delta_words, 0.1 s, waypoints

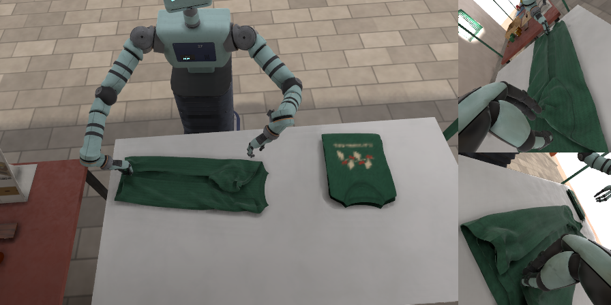R -507 1255 615, 4 99 -16, 98 -1 19, 0, tips 12 31 106, 17 42 105, 2 40 106. L 74 1111 640, 0 100 0, 88 0 47, 28, tips 13 -19 104, 18 -60 105, 3 -60 105. Base. Camera 1284, -3 87 50, 100 4 0

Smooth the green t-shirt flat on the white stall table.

R left 8 up 2 away 3 ccw 2t502525490i499487494m503491495 L right 0 tipaway 0 open 1t500500500i500500500m500500500 B500500500
